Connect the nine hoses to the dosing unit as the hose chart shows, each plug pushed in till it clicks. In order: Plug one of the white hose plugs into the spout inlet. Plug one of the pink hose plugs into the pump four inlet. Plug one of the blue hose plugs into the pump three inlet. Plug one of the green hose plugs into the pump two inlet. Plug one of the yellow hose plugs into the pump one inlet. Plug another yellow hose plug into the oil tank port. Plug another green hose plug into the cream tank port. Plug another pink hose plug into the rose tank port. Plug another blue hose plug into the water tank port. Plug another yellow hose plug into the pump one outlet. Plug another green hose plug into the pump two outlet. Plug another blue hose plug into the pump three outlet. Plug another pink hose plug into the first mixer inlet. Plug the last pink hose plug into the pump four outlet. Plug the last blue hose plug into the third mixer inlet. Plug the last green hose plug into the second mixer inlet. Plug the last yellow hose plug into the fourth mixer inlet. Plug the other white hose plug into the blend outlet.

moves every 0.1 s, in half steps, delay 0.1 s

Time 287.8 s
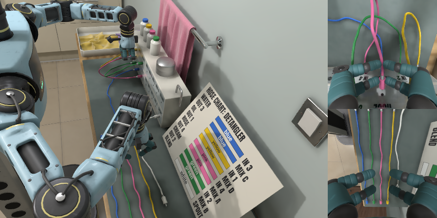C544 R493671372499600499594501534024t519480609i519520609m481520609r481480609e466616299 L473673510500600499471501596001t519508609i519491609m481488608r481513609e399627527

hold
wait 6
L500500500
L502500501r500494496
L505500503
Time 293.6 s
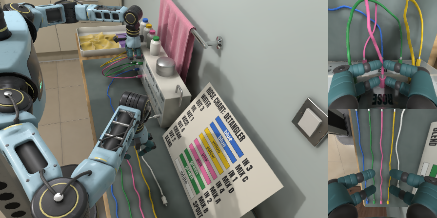C544 R493671372499600499594501534024t519480609i519520609m481520609r481480609e466616299 L480673512501600500471500596000t519508609i519492609m481489608r481512608e405628525

L502500501
L498500499
L492500498
L488500497
hold
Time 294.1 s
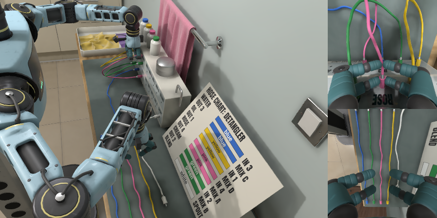C544 R493671372499600499594501534024t519480609i519520609m481520609r481480609e466616299 L479673512501600500471500596000t519508609i519492609m481489608r481512608e405628526

hold
hold
hold
hold
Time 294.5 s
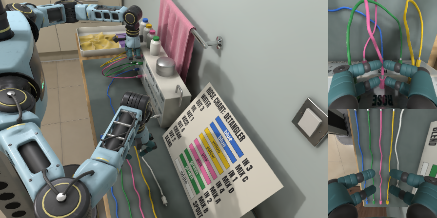C544 R493671372499600499594501534024t519480609i519520609m481520609r481480609e466616299 L479673512501600500471501596000t519508609i519492609m481489608r481512608e404628526

L495500497
Lt500497496i500506495m500505496r500494496
Lt500505499i500496499m500498500r500502500
L495500497t500511500i500490500m500492501r500507501
Lt500511501i500488501m500492502r500508502
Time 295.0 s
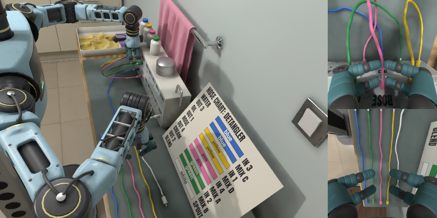C544 R493671372499600499594501534024t519480609i519520609m481520609r481480609e466616299 L479673512501600500471501596004t519511608i519490608m481487608r481513608e404628526

Li500491501m500492501r500508501
Li500496500m500497500r500504500
Li500499500m500499500r500501500
hold
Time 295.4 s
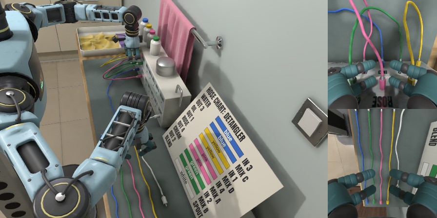C544 R493671372499600499594501534024t519480609i519520609m481520609r481480609e466616299 L478674512501600500471501596023t519520609i519480609m481480609r481520609e404628526

hold
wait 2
L498490499
L496480498
L495472497
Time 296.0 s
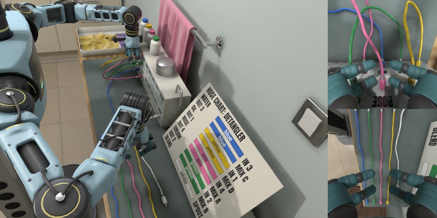C544 R493671372499600499594501534024t519480609i519520609m481520609r481480609e466616299 L479673512501600500471501596023t519520609i519480609m481480609r481520609e404628526

L492472498
L490474497
L489478495
L487484489500502500500
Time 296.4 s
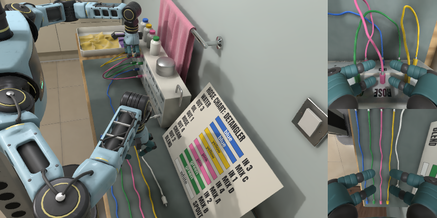C544 R493671372499600499594501534024t519480609i519520609m481520609r481480609e466616299 L478669512501600500471501596023t519520609i519480609m481480609r481520609e404626526

L485488484502506501500
L482488473502512501500
L478488463500516500500
L473488449499522502500
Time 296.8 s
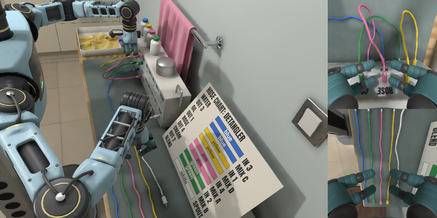C544 R493671372499600499594501534024t519480609i519520609m481520609r481480609e466616299 L476666509501600500474500596023t519520609i519480609m481480609r481520609e403626527

L470490441499526502500
L469490434499532502500
L472492433500534500500
L477496436500536500500
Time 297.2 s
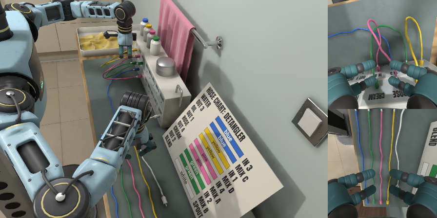C544 R493671372499600499594501534024t519480609i519520609m481520609r481480609e466616299 L471665500500600500488500599023t519520609i519480609m481480609r481520609e402626527

L481500438499536502500
L485506439499536502500
L485508439499538502500
L485512438499540502500
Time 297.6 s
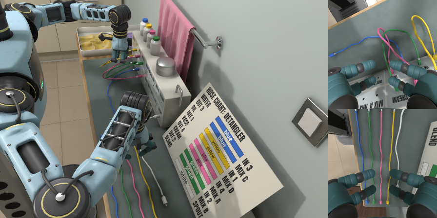C544 R493671372499600499594501534024t519480609i519520609m481520609r481480609e466616299 L468664489500600501509499600023t519520609i519480609m481480609r481520609e404627526

L486514436499542502500
L488520437499544502500
L490524438499546502500
L492526438497546501500
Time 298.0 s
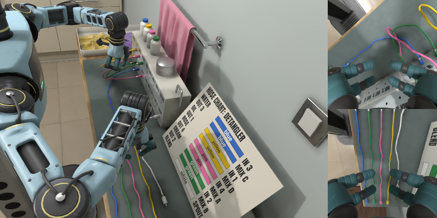C544 R493671372499600499594501534024t519480609i519520609m481520609r481480609e466616299 L466667478500600501534499594023t519520609i519480609m481480609r481520609e408629524

L492528438498544499500
L495530442500544500500
L495532445500542500500
L499532446500542500500
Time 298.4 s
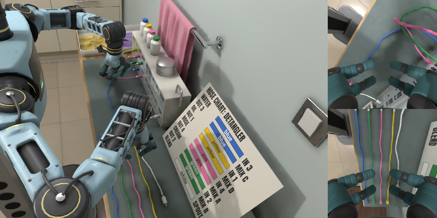C544 R493671372499600499594501534024t519480609i519520609m481520609r481480609e466616299 L465672468499600501557500582023t519520609i519480609m481480609r481520609e413632520

L499532446500540500500e532510475
L501530447500536500500
L502530450500532500500
L505528453498530499500
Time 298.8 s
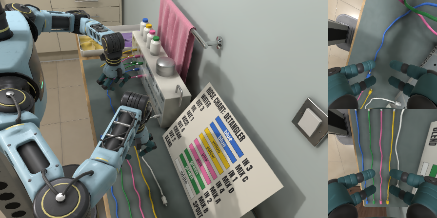C544 R493671372499600499594501534024t519480609i519520609m481520609r481480609e466616299 L465678458499600502575500566023t519520609i519480609m481480609r481520609e419635516

L503526457498528499500
L504524460500526500500
L502522463500522500500
L503524466500518500500
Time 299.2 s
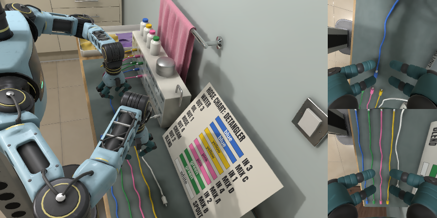C544 R493671372499600499594501534024t519480609i519520609m481520609r481480609e466616299 L466682450499600501586500552023t519520609i519480609m481480609r481520609e423637511

L504524469498516499500
L503524470498516499500
L503522475498514499500
L503520475499512497500
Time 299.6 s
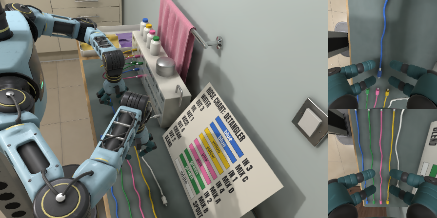C544 R493671372499600499594501534024t519480609i519520609m481520609r481480609e466616299 L467687445498600502591501542023t519520609i519480609m481480609r481520609e426639507

L503520479501510498500
L501520479500510500500
L502518481500510500500
L502512487
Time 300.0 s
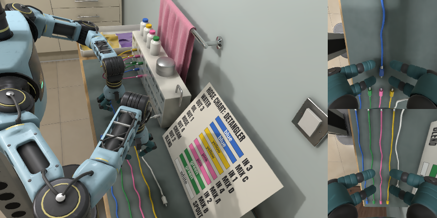C544 R493671372499600499594501534024t519480609i519520609m481520609r481480609e466616299 L468690441499600502593500536023t519520609i519480609m481480609r481520609e428640504

hold
hold
hold
L497500501
L497504501
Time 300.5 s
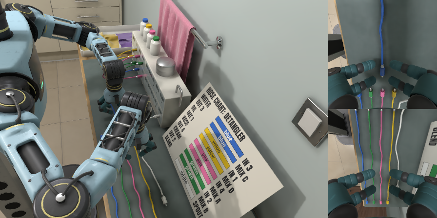C544 R493671372499600499594501534024t519480609i519520609m481520609r481480609e466616299 L469692439499600502594500533023t519520609i519480609m481480609r481520609e429641503

L497508501
L499512502498498499500
L498514504
L498514504
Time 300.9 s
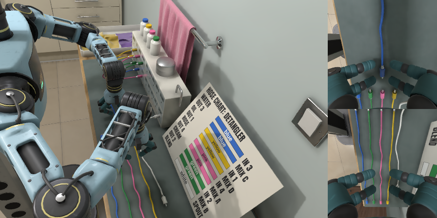C544 R493671372499600499594501534024t519480609i519520609m481520609r481480609e466616299 L469694439499600501594500534023t519520609i519480609m481480609r481520609e429641503

L496514503
L497514501501498498500
L499514502
L499514502
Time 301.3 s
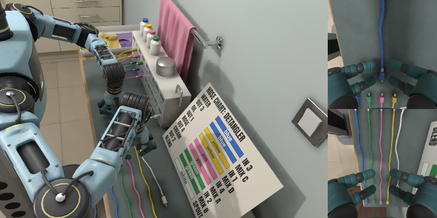C544 R493671372499600499594501534024t519480609i519520609m481520609r481480609e466616299 L469696439500600501594500534023t519520609i519480609m481480609r481520609e428642503

L499512502
L497512501498500499500
L497512501
L497514501
